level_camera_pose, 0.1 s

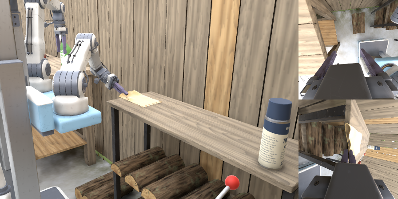R -124 411 1386, 71 45 -54, 29 -89 -35, 3. L -525 212 1621, 0 100 0, 64 0 -77, 80. Camera 421, 0 30 95, 100 -1 0
R469603597571545446529411465003 L369553655500600500564500423080

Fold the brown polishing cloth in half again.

R471595595564561453540421453000
